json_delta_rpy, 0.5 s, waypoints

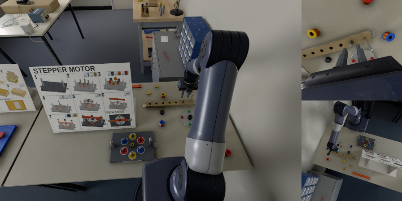R 545 -99 91, -1 0 -100, 0 -100 0, 28. Base. Head -3 53. Camera 16 149 758, 60 -4 -80, -6 -100 0

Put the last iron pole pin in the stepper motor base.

{"arm": {"position": {"x": -1.9, "y": 1.7, "z": -44.4}}, "base": {"forward": 0.1, "left": 0.0, "turn_left": 0.0}, "head": {"pan": 0.1, "tilt": 0.0}}
